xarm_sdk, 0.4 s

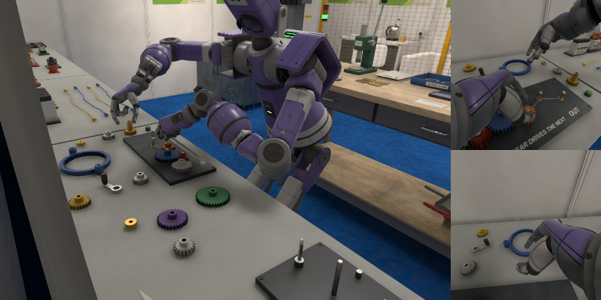R 539 -183 132, 19 53 -83, 94 -34 0, 23, tips 15 20 124, 15 73 125, 7 43 74, -10 40 66. L 418 -108 73, -11 -57 -82, -98 20 -1, 19, tips 15 -23 124, 15 -71 125, 7 -44 66, -10 -42 58. Camera 898 915 539, -53 -74 -42, -82 58 1
right.set_servo_cartesian([539.3, -183.3, 132.4, -180.0, -34.3, 69.8])
right.set_gripper_position(201)
right.move_thumb(15.2, 20.4, 124.3)
right.move_index(15.1, 73.2, 125.1)
right.move_middle(6.6, 43.0, 73.7)
right.move_ring(-9.8, 40.2, 66.0)
left.set_servo_cartesian([418.3, -108.0, 72.8, -179.6, -35.3, -101.5])
left.set_gripper_position(169)
left.move_thumb(15.2, -23.1, 124.0)
left.move_index(15.4, -70.6, 125.4)
left.move_middle(6.6, -43.9, 65.7)
left.move_ring(-10.1, -41.9, 57.8)

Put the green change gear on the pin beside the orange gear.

right.set_servo_cartesian([532.7, -148.5, 127.8, -180.0, -34.3, 73.7])
right.set_gripper_position(203)
right.move_thumb(15.3, 20.4, 124.3)
right.move_index(15.2, 73.5, 125.1)
right.move_middle(6.5, 42.8, 73.2)
right.move_ring(-9.8, 40.2, 65.3)
left.set_servo_cartesian([426.0, -81.3, 161.9, -180.0, -35.0, -91.7])
left.set_gripper_position(195)
left.move_thumb(15.2, -21.3, 124.0)
left.move_index(15.4, -72.5, 125.4)
left.move_middle(6.6, -43.5, 73.3)
left.move_ring(-10.0, -40.3, 65.3)
